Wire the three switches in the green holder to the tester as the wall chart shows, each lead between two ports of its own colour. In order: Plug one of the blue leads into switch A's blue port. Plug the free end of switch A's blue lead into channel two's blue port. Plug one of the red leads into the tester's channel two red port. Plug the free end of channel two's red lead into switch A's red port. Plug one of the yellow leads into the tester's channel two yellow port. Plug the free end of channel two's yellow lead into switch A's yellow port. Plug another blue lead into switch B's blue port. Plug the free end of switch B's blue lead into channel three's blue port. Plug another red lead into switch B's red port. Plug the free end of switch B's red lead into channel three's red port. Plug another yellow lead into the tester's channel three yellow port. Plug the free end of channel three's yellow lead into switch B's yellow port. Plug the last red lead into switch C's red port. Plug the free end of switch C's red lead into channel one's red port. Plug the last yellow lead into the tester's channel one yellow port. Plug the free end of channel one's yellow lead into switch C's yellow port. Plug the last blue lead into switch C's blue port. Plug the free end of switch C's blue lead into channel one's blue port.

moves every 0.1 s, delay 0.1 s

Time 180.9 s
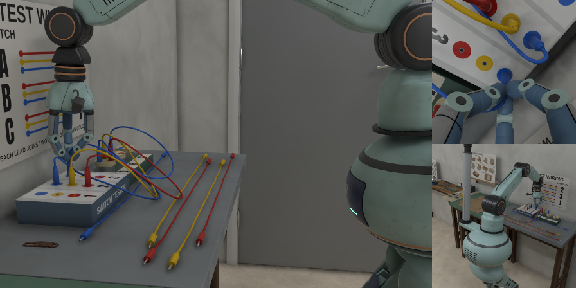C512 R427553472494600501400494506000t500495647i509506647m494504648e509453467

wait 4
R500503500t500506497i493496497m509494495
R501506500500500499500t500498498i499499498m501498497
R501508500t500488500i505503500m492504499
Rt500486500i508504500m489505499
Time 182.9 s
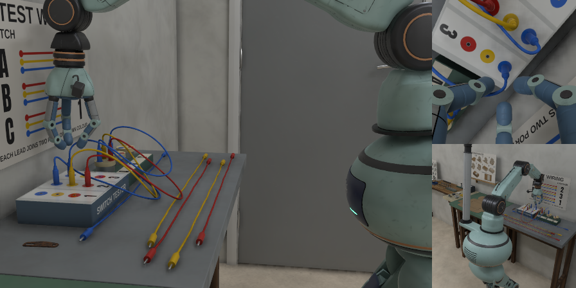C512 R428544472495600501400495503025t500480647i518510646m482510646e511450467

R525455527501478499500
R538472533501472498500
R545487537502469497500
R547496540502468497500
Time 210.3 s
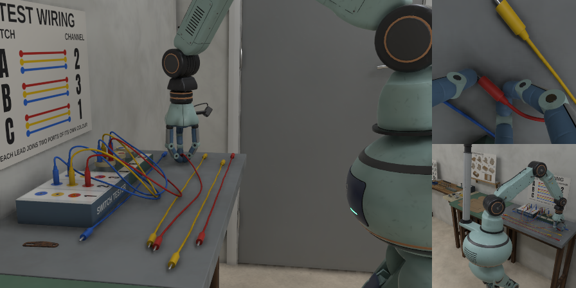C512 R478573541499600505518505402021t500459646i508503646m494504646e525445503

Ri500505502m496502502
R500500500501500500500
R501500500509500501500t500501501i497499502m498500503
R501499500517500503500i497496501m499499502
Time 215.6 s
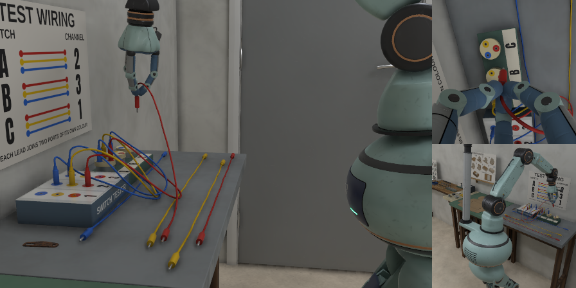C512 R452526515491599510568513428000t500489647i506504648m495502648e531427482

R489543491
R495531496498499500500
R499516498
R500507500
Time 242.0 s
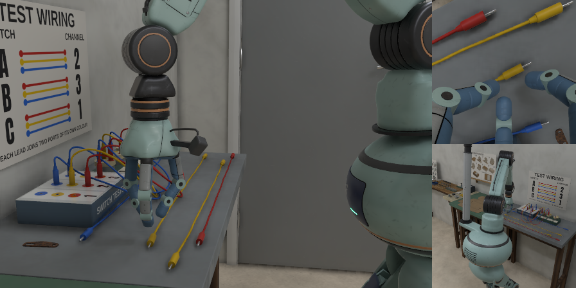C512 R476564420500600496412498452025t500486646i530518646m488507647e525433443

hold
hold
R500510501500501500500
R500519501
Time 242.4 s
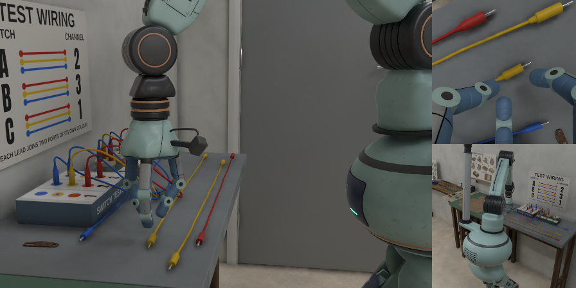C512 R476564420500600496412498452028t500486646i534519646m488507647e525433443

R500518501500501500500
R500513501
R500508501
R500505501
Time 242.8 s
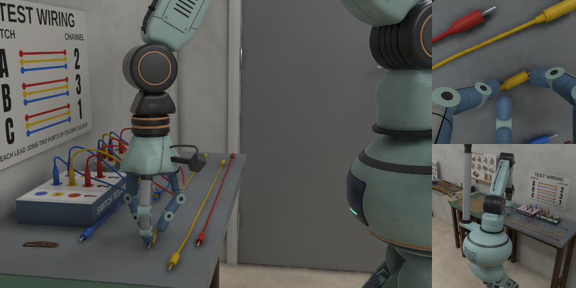C512 R476571420500600496412498453028t500486646i534519646m488507647e522437442

hold
Ri498500501
hold
Ri497499501
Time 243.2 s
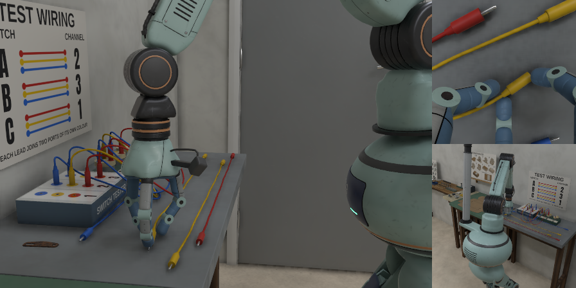C512 R476572420500600496412498453029t500486646i535520646m488507647e521438442

Ri496499501
Rt500505500m504498500
hold
Rt500505500i496498499m504498500
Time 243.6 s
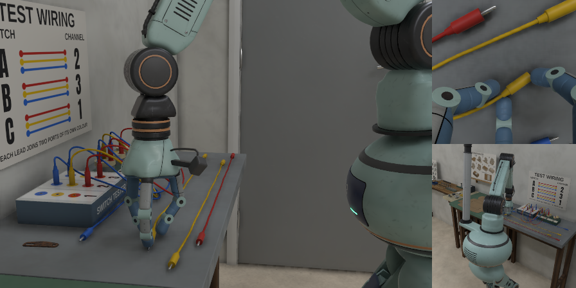C512 R476572420500600496412498453028t500487646i535520647m489506647e521438442

Rt500503500
Rt500504500m502498500
Rt500506499i496498498m504497499
Rt500506499i496497499m505497498
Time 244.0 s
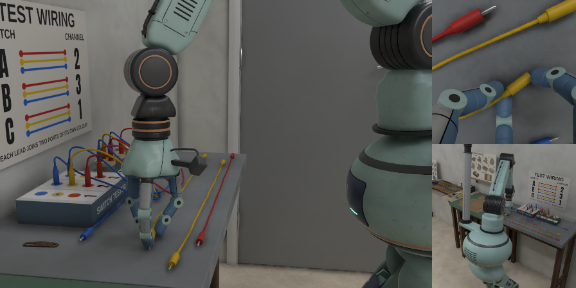C512 R476572420500600496412498453023t500491647i535520647m492505647e521438442

Rt500506498m506496497
Rt500505496i495496499m506495496
R500502500t500503496i494496500
hold
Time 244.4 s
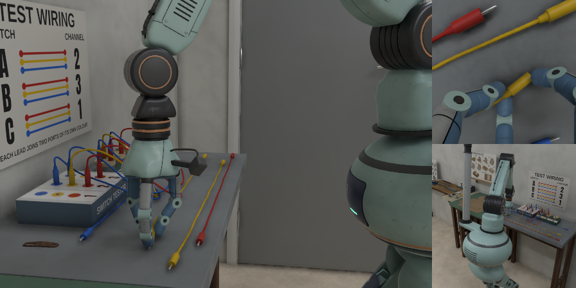C512 R476572420500600496412498453022t500493647i535520646m492505648e521438442

Rt500499500m500499499
Ri496498500m501500499
R501501501496500499500t500500502
R501500502486500499500t500502501i496498500m503499499
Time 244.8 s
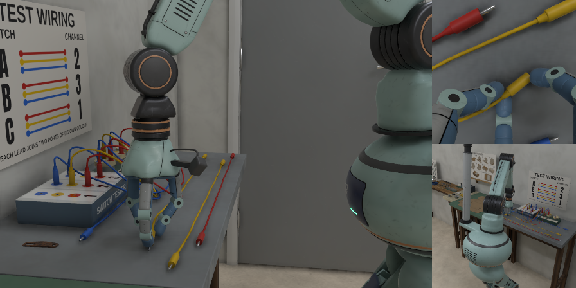C512 R476572420500600496412498453022t500491647i534519646m492504647e521438442

R501498503478500500500t500503500m504499498
R500497503473500501500t500504499
R500497502472500501500t500503498m503498499
R499497501470500502500t500500499m500499500
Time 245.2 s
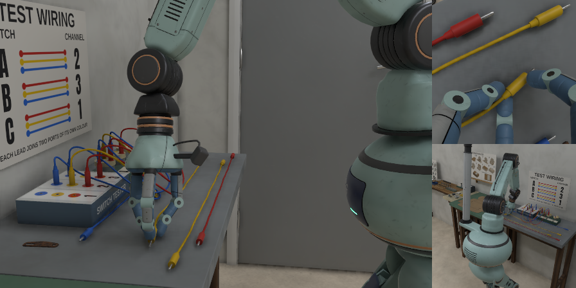C512 R477571420500595468412485455017t500493648i531518646m494504646e520437451

R500500500502500500500m499499501
Rt500498500m498500501
hold
hold
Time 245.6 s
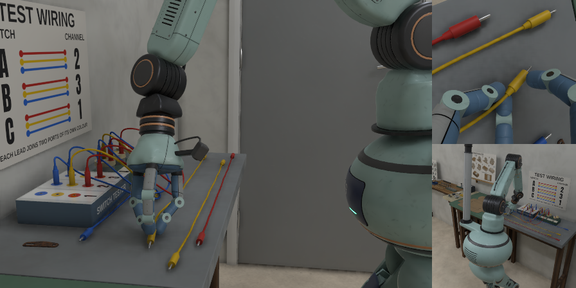C512 R477571420500592460412481457017t500493647i530517646m494504646e519438454

hold
hold
R500500499491500500500
R500499499481500501500
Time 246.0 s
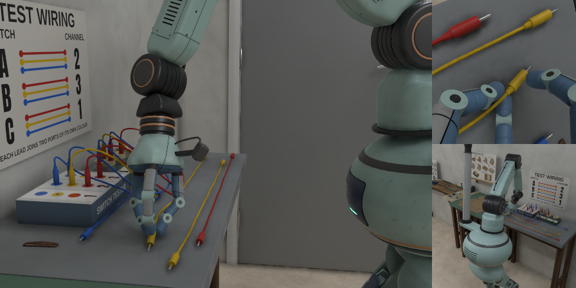C512 R477571420500592460412481457018t500492647i530517646m493504647e519438454

R499498501476500502500
R498499501474500502500
R498500502472500501500
R499500502471501501500
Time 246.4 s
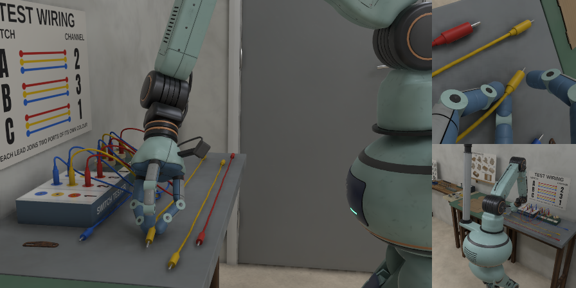C512 R476570419499575434412467465018t500492647i530517646m493504647e514445462

R499500502480501501500
R500500502
hold
hold
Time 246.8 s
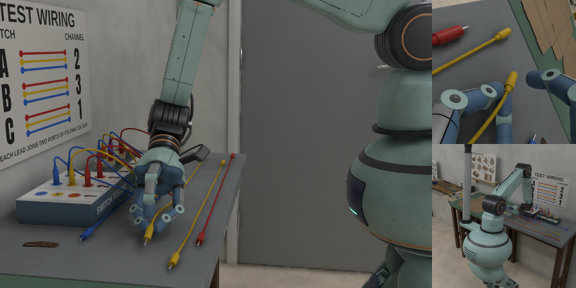C512 R476570419498554416412458476018t500492647i530517646m493504647e508455470

hold
R500500500
hold
Ri491495501
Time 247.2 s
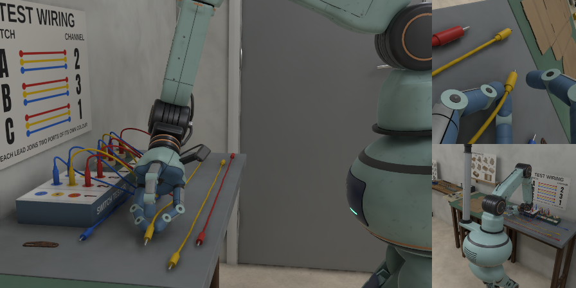C512 R476570419498554416412458476018t500492647i530517646m493504647e508455470

Ri493496502
Ri493496502
Ri492495501
Ri491495500
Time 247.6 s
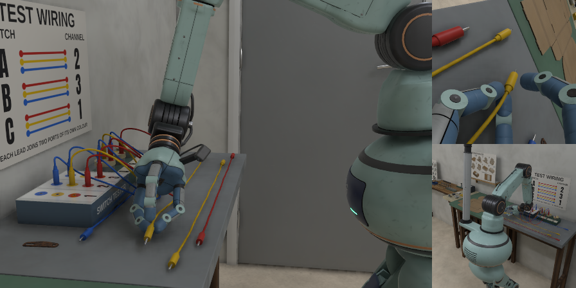C512 R476570419498554416412458476014t500492647i524514648m493504647e508455470

Ri489494498
hold
hold
hold
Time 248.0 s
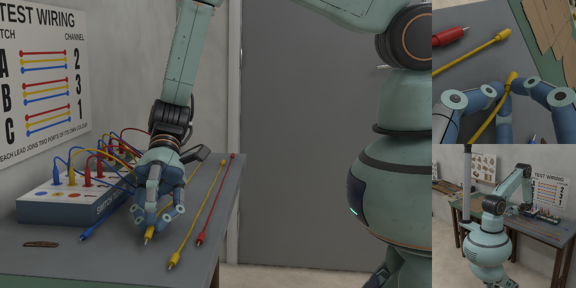C512 R476570419498554416412458476006t500492647i514508647m493504647e508455470

hold
R500489501503500500500t500504500i495497500m504498500
R499475501507501500500
R497461502512501500500t500501499i498499499m502499499
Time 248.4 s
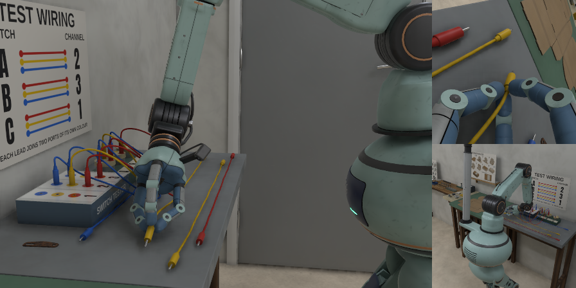C512 R476568419498555417412459475004t500492647i512507647m493504647e509453470

R496451503516501499500t500508496i491494495m510494494
R492441508521502499500t500514493i484491490m517490489
R486435514525503499500t500517491i480488487m521489486
R478440524527503499500
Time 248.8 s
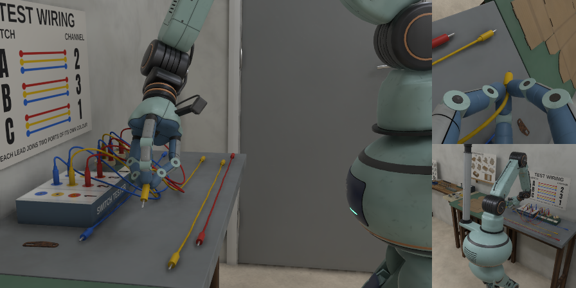C512 R474548422496573432411466469000t500494647i511506647m494503647e525430465

R469449533528503499500
R460461544527503499500
R456474551524503499500
R455488554521503499500
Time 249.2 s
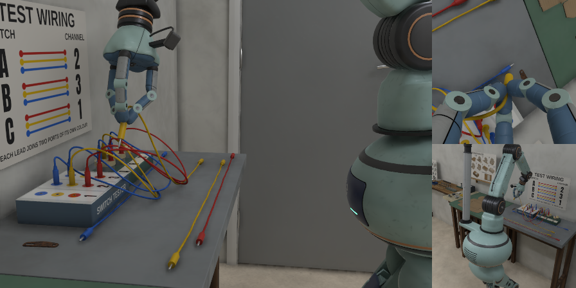C512 R462526437494593465410480462000t500495647i511506647m495503647e537419462

R454500554519503499500
R456516551516502499500
R459530547514502500500
R472540532510501500500
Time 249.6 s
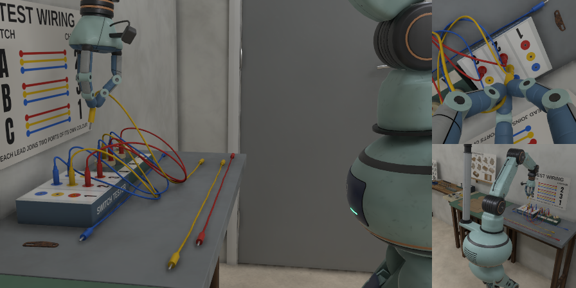C512 R443525460495599491408492462000t500495647i511506647m495503647e526430465

R485545517506501500500
R495539506504500501500
R499528502
R501514501
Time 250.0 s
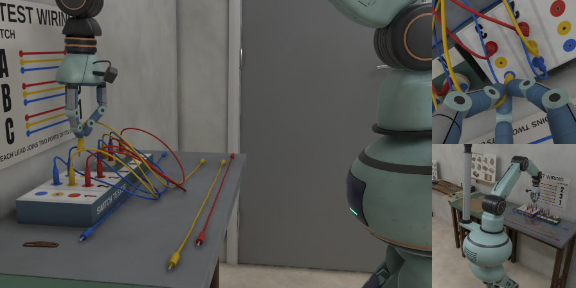C512 R435542469496600501407496463000t500495647i511506647m495503647e516442466

R501505500500500500500
R500501500
hold
hold
